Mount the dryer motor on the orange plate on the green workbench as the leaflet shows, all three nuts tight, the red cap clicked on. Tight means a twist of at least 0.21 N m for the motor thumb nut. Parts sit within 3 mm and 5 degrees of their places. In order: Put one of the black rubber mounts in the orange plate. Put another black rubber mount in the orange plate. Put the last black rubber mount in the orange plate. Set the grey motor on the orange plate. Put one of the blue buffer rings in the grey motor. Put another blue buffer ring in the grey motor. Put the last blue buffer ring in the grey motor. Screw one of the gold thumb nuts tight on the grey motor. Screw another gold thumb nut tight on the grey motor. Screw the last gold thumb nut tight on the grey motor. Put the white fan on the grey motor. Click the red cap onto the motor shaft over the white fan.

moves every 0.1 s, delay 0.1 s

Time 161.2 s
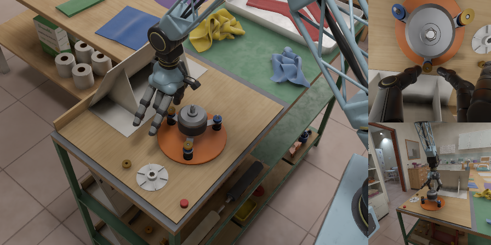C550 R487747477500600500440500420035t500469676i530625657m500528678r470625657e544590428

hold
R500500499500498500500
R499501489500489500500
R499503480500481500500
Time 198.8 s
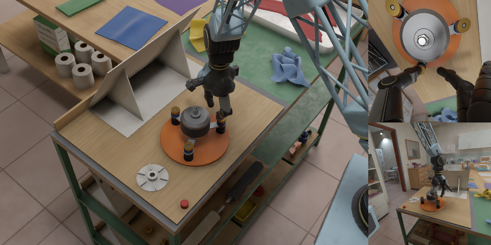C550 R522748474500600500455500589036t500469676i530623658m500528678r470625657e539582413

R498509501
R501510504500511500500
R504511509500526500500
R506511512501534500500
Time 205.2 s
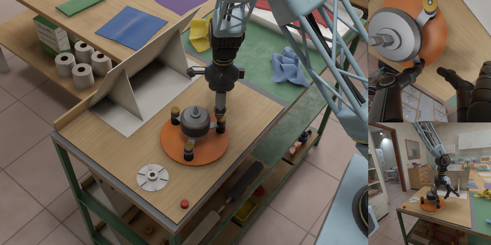C550 R526749479500600497511503599038t500467675i530623658m500528678r470625657e534587414

R497502496503497500500
R495497495504491500500
R497493495503490500500
R500494486502475500500
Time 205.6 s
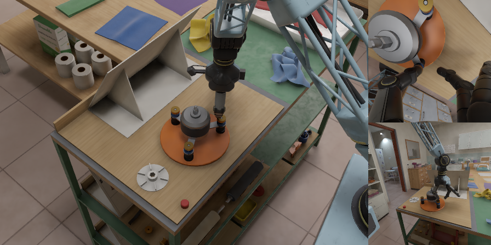C550 R525748478500600499509501600035t500469676i530623658m500528678r470625657e533586412

R502497477501459500500
R502500482501468500500
R501500494500487500500
hold
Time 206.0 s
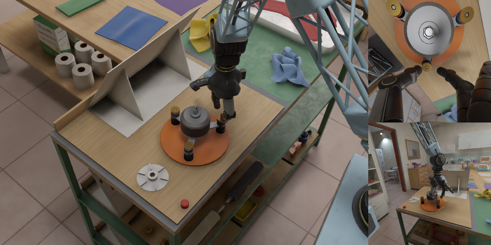C550 R526747471500600500467500594035t500469676i530623658m500528678r470625657e540581411

hold
hold
R499489500t500497500m500503500
R498477499
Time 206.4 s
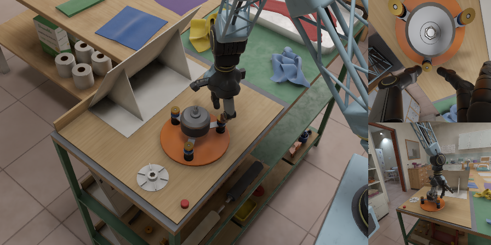C550 R526747472500600500467500594035t500469676i530623658m500528678r470625657e540581411

R492465495500499500500
R484461492500497500500
R470466487500494500500
R460476481500492500500
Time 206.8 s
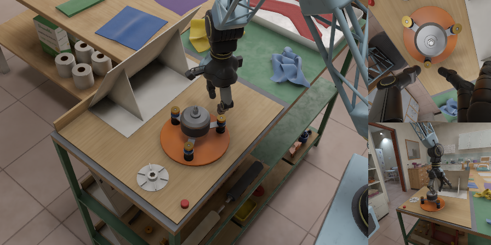C550 R521732469499600500464500593041t500467676i530623658m500531678r470625657e544574402

R451488476501491500500
R447497473501490500500e481504478
R448501468500489500500
R451501464500489500500
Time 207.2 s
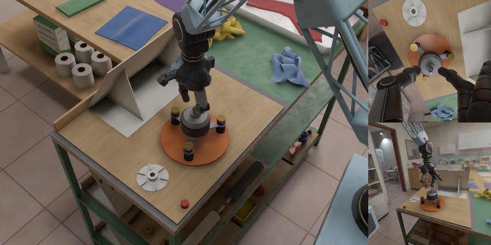C550 R500728459499600501451499587041t500466676i530623658m500531678r470625657e540572391

R457499458501489501500
R463501453501490501500
R468510453501490501500
R473521459500491501500
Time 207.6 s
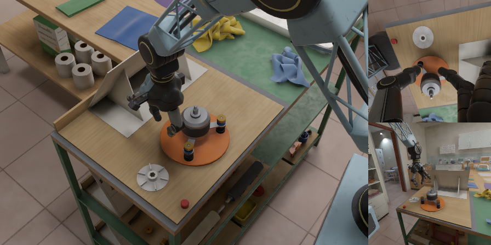C550 R483728440499600502438497578041t500466676i530623658m500531678r470625657e534573382

R479533470500494501500
R486541480500496500500
R492544488
R496541494500499501500
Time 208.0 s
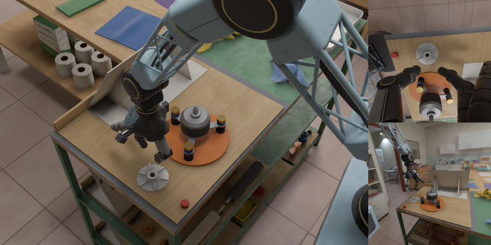C550 R474743428499600503431497573041t500466676i530623658m500531678r470625657e526579379

R499531498
R500520500e490512507
R500509500
hold
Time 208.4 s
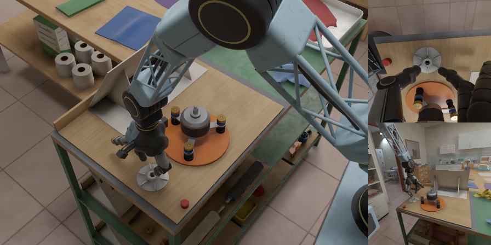C550 R474755427498600503431497572041t500466676i530623658m500531678r470625657e518587383

hold
R500500500
hold
hold
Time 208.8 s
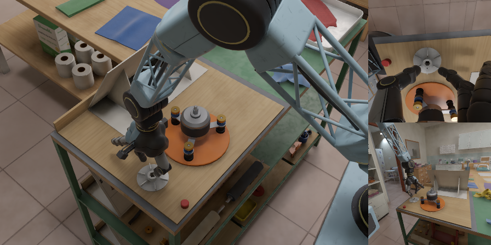C550 R474755427498600503431497572041t500466676i530623658m500531678r470625657e518587383

hold
R501507500500499500500
R501515498
R501521498
R501521499
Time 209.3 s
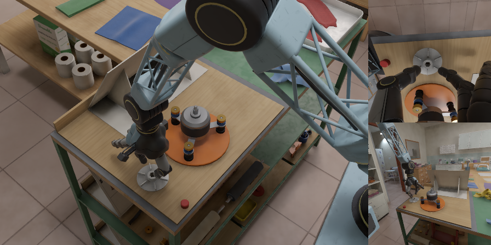C550 R474758427498600503430497572041t500466676i530623658m500531678r470625657e516589384

R502517500
R501511500
R500505500
hold
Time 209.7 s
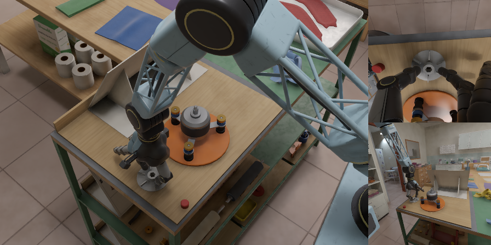C550 R474765427498600502431497572041t500466676i530623658m500531678r470625657e513593387

R500500500
hold
Rt500502500i500501499m500498500
Rt500505500m500494500
hold
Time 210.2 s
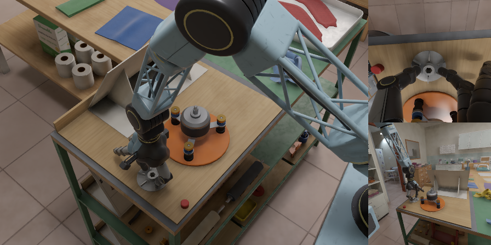C550 R474766426498600503430497572040t500467676i530623658m500530678r470625657e513594387

Rt500505500m500494500
Rt500505500i500502498m500494500
Rt500505500m500494500
Rt500501500m500499500
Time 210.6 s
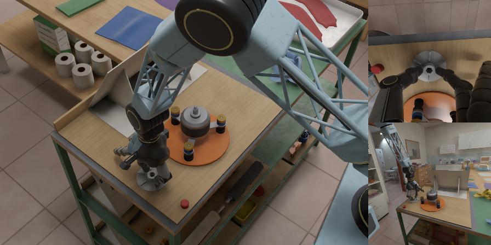C550 R474766426498600503430497572028t500472676i530622659m500524679r470625657e513594387

Rt500504499i500501499m500494498r500498501
Rt500507497i500498502m500488495r500494505
Rt500510496i500494505m500484494r500493506
R500499500i500491507r500492506
R500490500t500510497i500491507m500485495r500492506
R500480499i500494505r500492506
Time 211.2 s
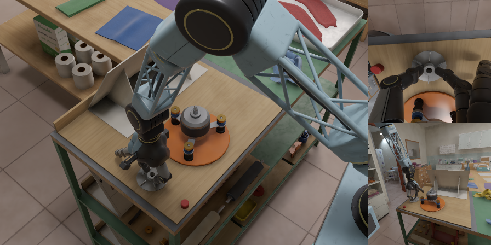C550 R474766426498600503430497572025t500473676i530616665m500522678r470618663e513594387

R500472499i500497502r500492505
R501470500i500498501r500492505
R502468502i500497502r500492505
R504467502i500497502r500492505
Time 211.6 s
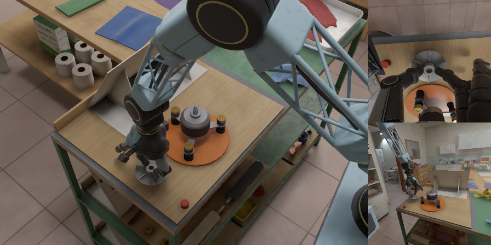C550 R474755426497600503430496572025t500473676i530609670m500522678r470608669e518587383

R505465504i500496502r500492505
R506465507500499500500i500498501r500493503
R508464511
R510463514i500497502
